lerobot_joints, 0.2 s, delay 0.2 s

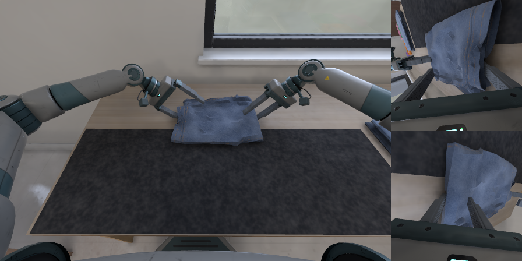R joints 68 53 -73 91 -72 70 -150, 630 -244 34, 0 59 -81, 0 81 59, 60. L joints 72 39 -81 95 111 -49 42, 629 21 66, 0 -77 -64, 0 64 -77, 128. Torso joints 638. Base. Head 0 52. Camera 131 0 556, 62 0 -79, 0 -100 0
{"right_j1.pos": 68.2, "right_j2.pos": 53.4, "right_j3.pos": -73.0, "right_j4.pos": 90.8, "right_j5.pos": -72.2, "right_j6.pos": 69.5, "right_j7.pos": -150.5, "right_grip.pos": 47, "left_j1.pos": 72.3, "left_j2.pos": 38.5, "left_j3.pos": -81.5, "left_j4.pos": 95.2, "left_j5.pos": 110.9, "left_j6.pos": -49.0, "left_j7.pos": 41.9, "left_grip.pos": 100, "t1.pos": 637.6, "forward.pos": 0.0, "left.pos": 0.0, "turn_left.pos": 0.0, "pan.pos": 0.1, "tilt.pos": 51.6}

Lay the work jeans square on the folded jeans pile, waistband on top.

{"right_j1.pos": 65.9, "right_j2.pos": 53.7, "right_j3.pos": -71.1, "right_j4.pos": 90.0, "right_j5.pos": -68.7, "right_j6.pos": 67.7, "right_j7.pos": -153.7, "right_grip.pos": 47, "left_j1.pos": 75.8, "left_j2.pos": 35.9, "left_j3.pos": -85.2, "left_j4.pos": 95.6, "left_j5.pos": 106.3, "left_j6.pos": -49.5, "left_j7.pos": 48.2, "left_grip.pos": 100, "t1.pos": 636.7, "forward.pos": 0.0, "left.pos": 0.0, "turn_left.pos": 0.0, "pan.pos": 0.1, "tilt.pos": 51.6}
